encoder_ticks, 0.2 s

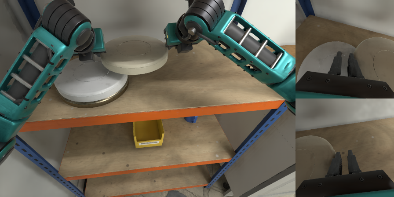R joints 62 33 -51 105 -148 86 48, 597 -149 104, 76 4 -65, 6 -100 2, 20. L joints 53 16 -41 107 11 -101 -134, 576 113 104, 76 7 -64, 9 -100 0, 21. Torso joints 204. Camera 121 -9 333, 71 -8 -70, -11 -99 0
2758,2422,1466,3246,361,3022,2591,20,2650,2232,1584,3265,2178,900,525,21,204

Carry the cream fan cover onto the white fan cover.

2763,2393,1455,3245,356,3018,2597,24,2641,2248,1593,3292,2177,882,530,24,204
